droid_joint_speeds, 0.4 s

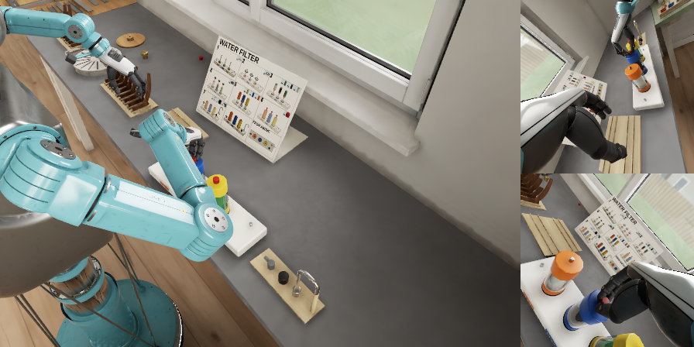R joints 45 32 -65 125 21 -88 58, 409 -78 177, 0 0 -100, 97 26 0, 6, tips 15 35 124, 23 53 125, 7 59 125. L joints 73 73 -81 117 87 -47 -14, 421 253 234, 0 0 -100, -58 82 0, 62, tips 15 -8 125, 24 -85 126, 6 -85 126. Torso joints 384. Base. Camera 2 -773 948, 48 49 -73, 71 -70 0

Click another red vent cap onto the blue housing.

[0.01, -0.01, 0.01, 0.01, 0.01, -0.02, 0.00, 1.00, -0.006, -0.021, 0.011, 0.003, 0.014, 0.006, 0.000, 0.009, 0.004, 0.00, 0.00, 0.00, 0.00, 0.00, 0.00, 0.00, 0.35, 0.000, 0.000, 0.000, 0.000, 0.000, 0.000, 0.000, 0.000, 0.000, 0.000, 0.000, 0.000, 0.000]
